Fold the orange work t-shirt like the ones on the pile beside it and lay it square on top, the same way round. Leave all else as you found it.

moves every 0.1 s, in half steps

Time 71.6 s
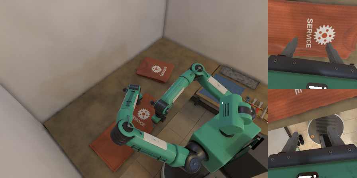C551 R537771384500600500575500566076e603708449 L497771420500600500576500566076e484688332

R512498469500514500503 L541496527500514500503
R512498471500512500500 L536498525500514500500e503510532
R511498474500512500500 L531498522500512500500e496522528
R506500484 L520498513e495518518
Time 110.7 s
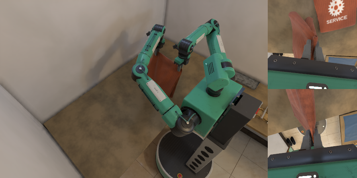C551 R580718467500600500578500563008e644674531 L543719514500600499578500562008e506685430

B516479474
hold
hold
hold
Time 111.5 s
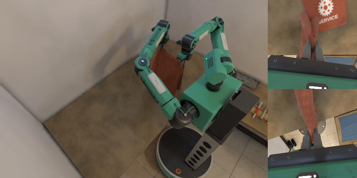C551 R585717474500600500581500559008e651673536 L551718523500600500581500558008e510685442

hold
hold
hold
hold
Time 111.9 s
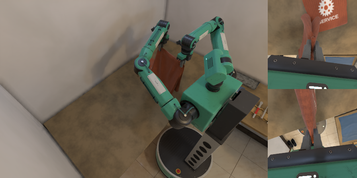C551 R585717473500600500581499559008e651673536 L550718522500600500581500559008e509685442

hold
hold
hold
hold
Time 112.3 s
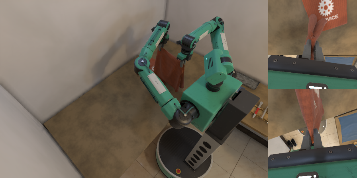C551 R585717474500600500581500559008e651673536 L550718523500600500581500559008e509685442

hold
hold
hold
hold
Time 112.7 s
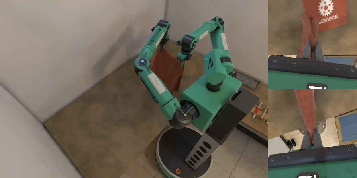C551 R585717474500600500581500559008e651673536 L550718523500600500581500559008e509685442

hold
hold
hold
hold
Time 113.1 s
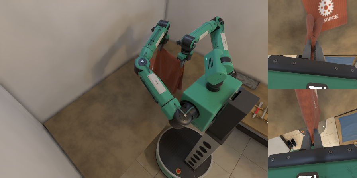C551 R585717474500600500581500559008e651673536 L550718523500600500581500559008e509685442

hold
hold
hold
hold
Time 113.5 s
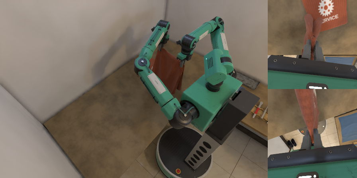C551 R585717474500600500581500559008e651673536 L550718523500600500581500559008e509685442

hold
hold
hold
hold
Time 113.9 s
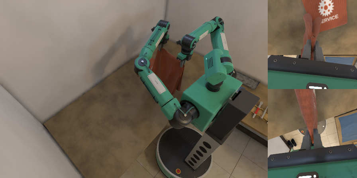C551 R585717474500600500581500559008e651673536 L550718523500600500581500559008e509685442

hold
hold
hold
hold
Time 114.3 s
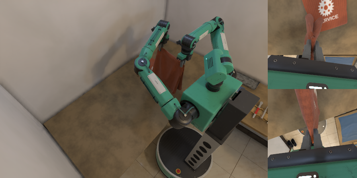C551 R585717474500600500581500559008e651673536 L550718523500600500581500559008e509685442

hold
hold
hold
hold
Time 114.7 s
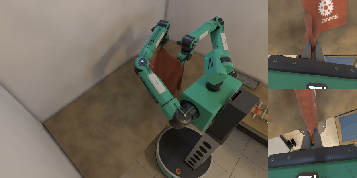C551 R585717474500600500581500559008e651673536 L550718523500600500581500559008e509685442

hold
R499498504502496499500 L493494498502496499500
R499498511501492498500 L485490500501492498500
R498496515501490498500 L480490502501490498500
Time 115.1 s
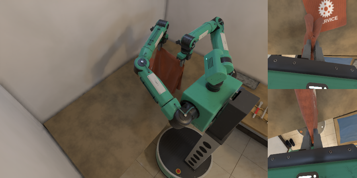C551 R585717476501600501578499562008e651674537 L548717523501600501579499562008e509685441

R497494520503488497500 L478492504501488498500
R498492523503488497500 L476492505503486497500
R498492523503486497500 L476492503503486497500
R497492526503484497500 L472492504503486497500
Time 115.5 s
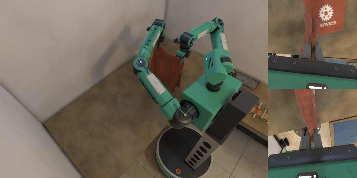C551 R584716481503600503571496570008e652676538 L543716525503600503572496569008e507685440

R496492528503484497500 L470490505503484497500
R495490533505484496500 L470490505505482496500
R497490532505482496500e510496499 L472490504505482496500
R495490533505482496500e519482492 L472490504503482497500
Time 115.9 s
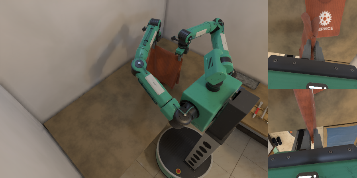C551 R583714489505600506562492578008e654677538 L536714527505600506562492578008e505685439

R496488535505482496500e520478490 L471490502503482497500
R494488535505480496500e516480491 L471488502505480496500
R491490534505480496500e514478490 L470488503506480498500
R491490534506482498500e514480490 L471490502506482498500
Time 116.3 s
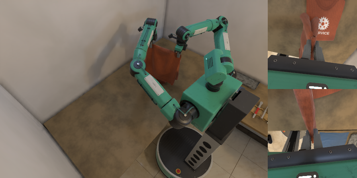C551 R582713497507599510549488586008e658672536 L530712528505599510550488586008e503685437

R491490534506482498500e509490495 L473490502505482496500
R493490533506482498500e507490496 L475490501505482496500
R493490533506484498500e508486491 L475490501504482499500
R492490531504484499500e505492494 L477490500504484499500
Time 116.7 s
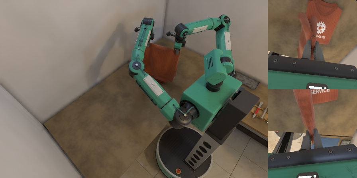C551 R580711505506599514538484591008e661669534 L525711529505599514538485591008e500684435

R492492529504484499500e500502500 L481492499504486499500
R491494528506486498500e498500501 L481492499504486499500
R492494523504488499500e499496498 L483494499504486499500
R494492521504488499500e501490496 L485492498504488499500
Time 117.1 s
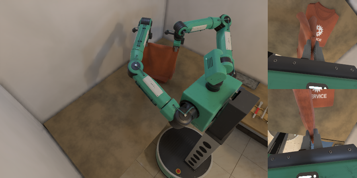C551 R578710512506598517528482594008e661668534 L521709530505598517528482594008e499684433

R494492516504490499500e501490496 L491494498504492499500
R496494507e499494496 L495496497502494499500
hold
hold
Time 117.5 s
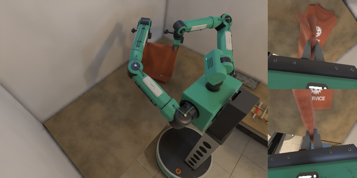C551 R577709514505598519525481595008e662667533 L520709530504598518525481595008e498684433

hold
hold
hold
hold
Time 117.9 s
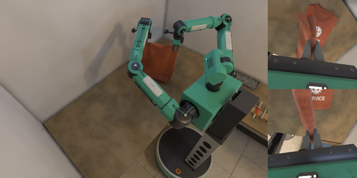C551 R577709514505598519525481595008e662667533 L520709530504598518525481595008e498684433

hold
hold
hold
hold
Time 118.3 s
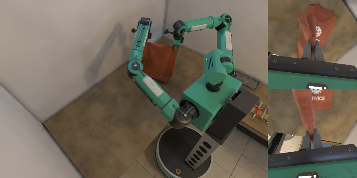C551 R577709514505598519525481595008e662667533 L520709530504598518525481595008e498684433

hold
hold
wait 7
R499498504502494499500 L497496497502496499500
R497498511502492499500 L494496495504492499500
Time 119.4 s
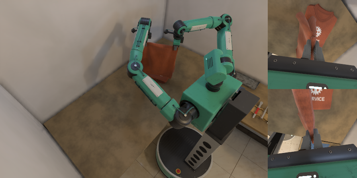C551 R577709515505598519523480595008e662667533 L519709530504598519523480595008e498684433

R496498514502490499500 L492498494504490499500
R496498514504490499500 L490498495504490499500
R496498516504490499500 L490498495504490499500
R495496518504488501500 L490498495504488499500
